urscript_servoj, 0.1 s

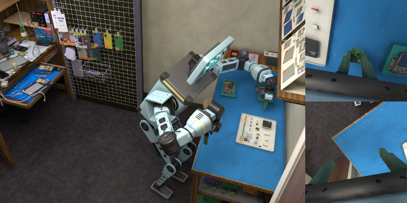R joints 131 51 -76 124 -70 105 -104, 389 -212 1057, 0 0 -100, 0 100 0, 110. L joints 109 69 -78 100 88 -94 52, 491 425 915, 0 -1 -100, -37 93 0, 25. Torso joints 388. Base. Camera 850 -1358 2329, -47 60 -65, 79 61 0
servoj([2.2876, 0.8904, -1.3334, 2.1612, -1.2167, 1.8240, -1.8084]) # right
rq_move(0) # right
servoj([1.9013, 1.2115, -1.3538, 1.7444, 1.5295, -1.6406, 0.9025]) # left
rq_move(196) # left
set_torso([0.388])
set_base([0.000, 0.000, 0.0000])

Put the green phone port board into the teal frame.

servoj([2.2882, 0.8901, -1.3333, 2.1611, -1.2165, 1.8249, -1.8083]) # right
servoj([1.9221, 1.3146, -1.3836, 1.7351, 1.5436, -1.6299, 0.8105]) # left
rq_move(202) # left
set_base([0.000, 0.000, 0.0001])
